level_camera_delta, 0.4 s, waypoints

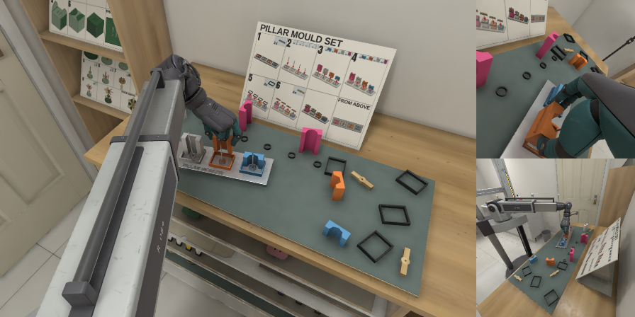R -58 610 636, 0 100 1, 96 1 -28, 51, tips 15 13 122, 23 79 123, 6 79 123, -8 29 64, -17 31 56. Base. Camera 710, -2 74 67, 100 3 0

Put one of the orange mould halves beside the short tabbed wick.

R500503496499500500485t501518497i499489499m500489498r500500499l500499501 B500500500
